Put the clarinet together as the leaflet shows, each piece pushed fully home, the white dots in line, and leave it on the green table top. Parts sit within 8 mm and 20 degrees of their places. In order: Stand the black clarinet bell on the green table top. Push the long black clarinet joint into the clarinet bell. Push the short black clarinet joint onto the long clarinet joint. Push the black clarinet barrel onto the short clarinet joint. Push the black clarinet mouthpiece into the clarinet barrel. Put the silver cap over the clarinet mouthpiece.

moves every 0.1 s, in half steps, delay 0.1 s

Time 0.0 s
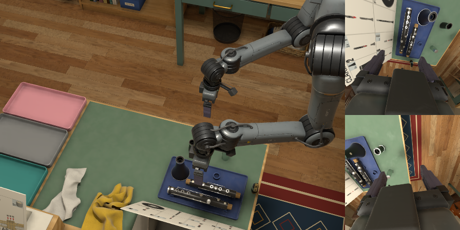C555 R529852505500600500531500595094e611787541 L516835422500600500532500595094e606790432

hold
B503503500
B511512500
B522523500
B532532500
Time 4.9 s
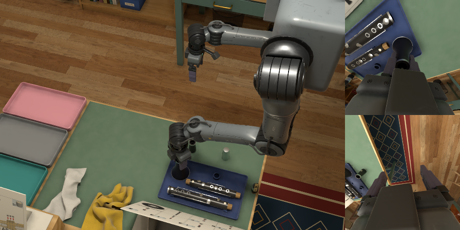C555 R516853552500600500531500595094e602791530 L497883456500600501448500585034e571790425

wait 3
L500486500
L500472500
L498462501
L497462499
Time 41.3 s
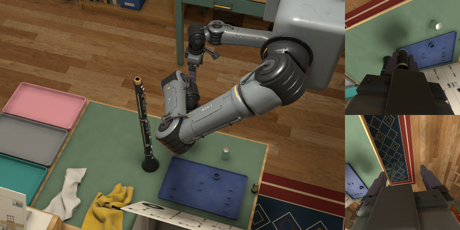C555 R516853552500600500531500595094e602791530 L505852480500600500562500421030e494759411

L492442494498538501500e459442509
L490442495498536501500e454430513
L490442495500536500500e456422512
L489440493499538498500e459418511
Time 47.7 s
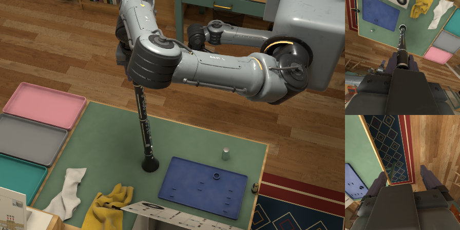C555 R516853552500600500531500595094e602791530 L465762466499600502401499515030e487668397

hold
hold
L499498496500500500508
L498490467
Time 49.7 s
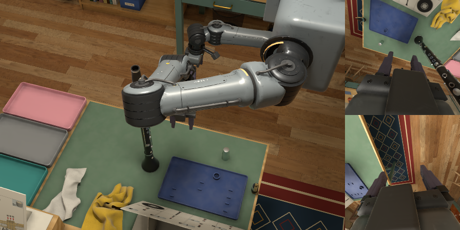C555 R516853552500600500531500595094e602792530 L503815452500600501401499515050e478705394

L564584483e506594500
L572576483e512592498
L577572479e517588494
L579568478500500500500e523588493
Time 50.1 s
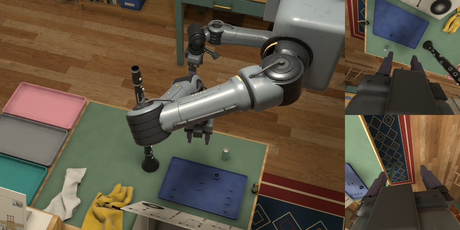C555 R516853552500600500531500595094e602791530 L518832448499600501401499515050e481725394

L582566480e528586495
L586560478e536584488
L587556476e542580482
L587558476e552580472
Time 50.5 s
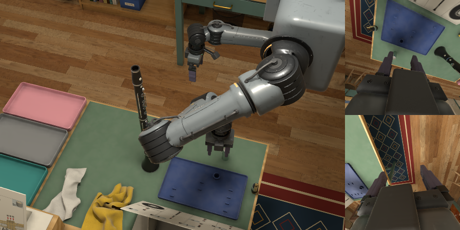C555 R516853552500600500531500595094e602791530 L537846443499600501401499515050e488744392

L585560476e555574474
L587562476e558566472
L587564478e561560474
L587568476e556554484
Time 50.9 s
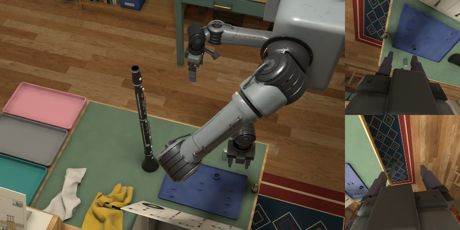C555 R516853552500600500531500595094e602791530 L556860437499600500401499515050e501759386

L579568478e551548494
L560562485e547540495
L541550491e542530493
L518530496e523516494
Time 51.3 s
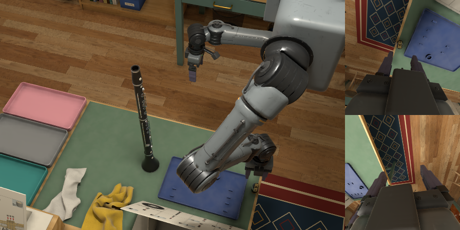C555 R516853552500600500531500595094e602791530 L570874433499600500401499515050e512769384

L504510501e506504500
Le498500501
hold
L500502500
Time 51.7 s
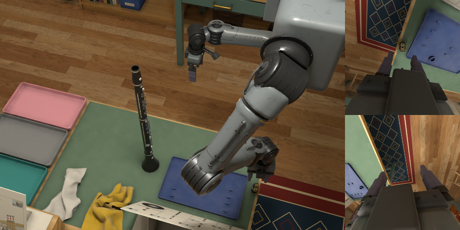C555 R516853552500600500531500595094e602791530 L571875433499600501401499515050e513769384

L499524498
L499550496e523518501
L501570497e533526506
L503576495
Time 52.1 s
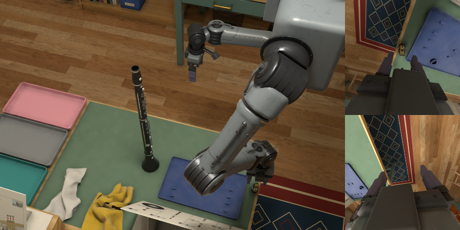C555 R516853552500600500531500595094e602791530 L571885432500600500401499515050e517773385

L499564503
L499546503500500500460
L500526500500500500460
L502510499500500500460
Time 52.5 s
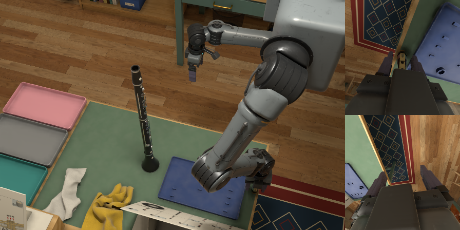C555 R516853552500600500531500595094e602791530 L571896433499600501401499515050e521777390

L500502500
L500500500500500500460
hold
hold
